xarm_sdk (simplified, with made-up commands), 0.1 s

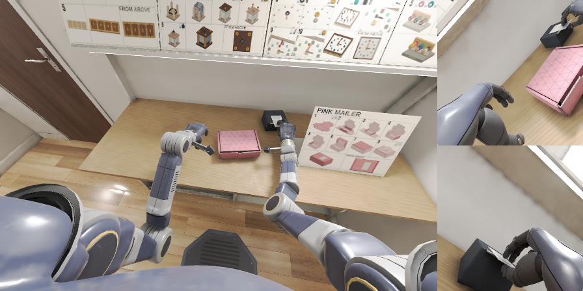R 734 -250 860, 85 1 -53, 53 0 85, 10, tips 15 35 124, 24 60 125, 7 60 125, -10 40 66, -22 39 60. L 515 146 936, 26 3 -97, -95 21 -24, 59, tips 15 -10 124, 24 -84 125, 6 -84 125, -10 -40 66, -22 -39 60. Base. Camera 107 10 1472, 59 8 -81, 14 -99 0
right.set_servo_cartesian([733.8, -250.3, 859.7, 122.2, -0.1, 90.3])
right.set_gripper_position(86)
right.move_thumb(15.2, 34.9, 124.3)
right.move_index(23.5, 59.6, 125.2)
right.move_middle(6.7, 59.8, 125.0)
right.move_ring(-10.0, 39.8, 66.2)
right.move_little(-21.6, 38.9, 60.0)
left.set_servo_cartesian([515.0, 145.7, 935.6, -165.9, 4.8, -101.0])
left.set_gripper_position(520)
left.move_thumb(14.9, -9.9, 124.3)
left.move_index(23.8, -83.6, 125.4)
left.move_middle(6.1, -83.6, 125.3)
left.move_ring(-9.6, -40.3, 66.2)
left.move_little(-21.5, -39.0, 59.7)
base.move(0.0, 0.0, 0.0)

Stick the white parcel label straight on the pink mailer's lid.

right.set_gripper_position(19)
right.move_thumb(15.2, 38.9, 124.3)
right.move_index(23.5, 55.6, 125.2)
right.move_middle(6.6, 54.8, 125.0)
right.move_ring(-9.8, 40.0, 65.7)
right.move_little(-21.4, 38.9, 60.1)
left.set_servo_cartesian([515.3, 145.7, 935.4, -165.8, 4.8, -101.0])
left.set_gripper_position(524)
left.move_thumb(15.0, -9.6, 124.3)
left.move_index(23.8, -83.5, 125.4)
left.move_middle(6.1, -83.8, 125.3)
left.move_ring(-9.7, -40.3, 65.5)
left.move_little(-21.0, -39.3, 59.2)
